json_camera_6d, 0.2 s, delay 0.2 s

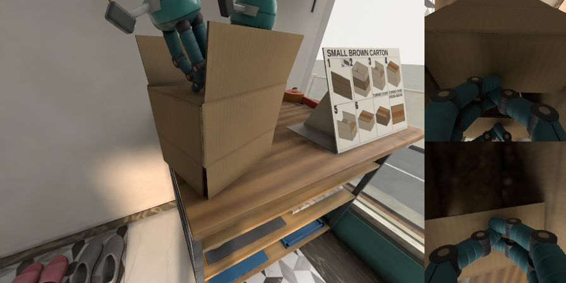R 58 -155 346, -16 72 67, -65 -59 48, 0, tips 0 -1 142, 12 0 144, -12 -1 144. L -25 -111 272, 28 65 71, -67 -39 63, 0, tips 0 0 143, 12 -2 143, -12 -1 145. Base. Head -3 32. Camera 257, 0 -85 -53
{"right": {"position": [0.058, -0.155, 0.346], "rotation": [-0.741, 0.361, -0.567, -0.652, -0.590, 0.477], "gripper": 0.000, "thumb": [0.000, -0.001, 0.142], "index": [0.012, 0.000, 0.144], "middle": [-0.012, -0.001, 0.144]}, "left": {"position": [-0.025, -0.111, 0.272], "rotation": [-0.686, 0.650, -0.326, -0.671, -0.393, 0.629], "gripper": 0.000, "thumb": [0.000, 0.000, 0.143], "index": [0.012, -0.002, 0.143], "middle": [-0.012, -0.001, 0.145]}, "base": [0.000, 0.000, 0.000], "head": [-0.052, 0.558]}

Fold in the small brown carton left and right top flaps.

{"right": {"position": [0.059, -0.149, 0.350], "rotation": [-0.741, 0.356, -0.570, -0.652, -0.585, 0.482], "gripper": 0.000, "thumb": [0.000, 0.019, 0.129], "index": [0.012, -0.016, 0.135], "middle": [-0.012, -0.017, 0.135]}, "left": {"position": [-0.026, -0.107, 0.276], "rotation": [-0.686, 0.650, -0.327, -0.671, -0.392, 0.629], "gripper": 0.000, "thumb": [0.000, -0.020, 0.129], "index": [0.012, 0.012, 0.136], "middle": [-0.012, 0.017, 0.135]}, "base": [0.000, 0.000, 0.000], "head": [-0.052, 0.558]}
